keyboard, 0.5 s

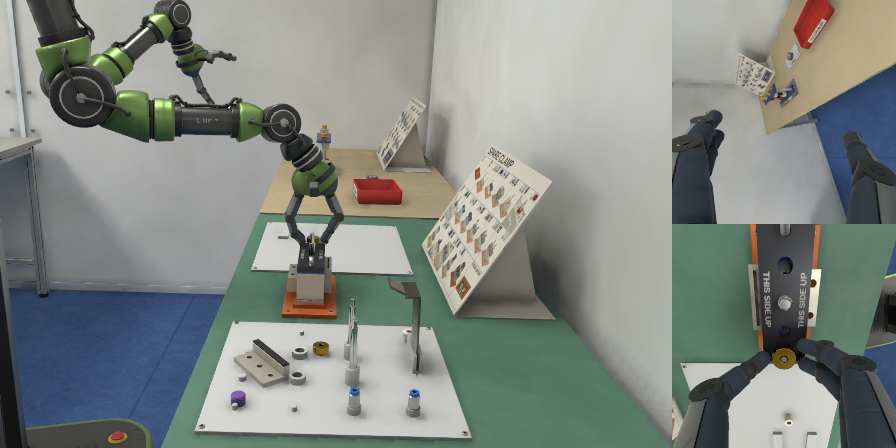R -33 372 1181, 0 100 0, -99 0 -11, 30, tips 0 -24 145, 12 23 147, -12 23 146. L -333 112 1835, 55 50 67, -32 87 -38, 126, tips 0 75 145, 12 -74 147, -12 -74 147. Base. Camera 1282, 1 28 96, 100 -4 0

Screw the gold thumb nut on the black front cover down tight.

R> r1 w1 e1 x10 thumb 0 5 0 index 0 -5 0 middle 0 -5 0
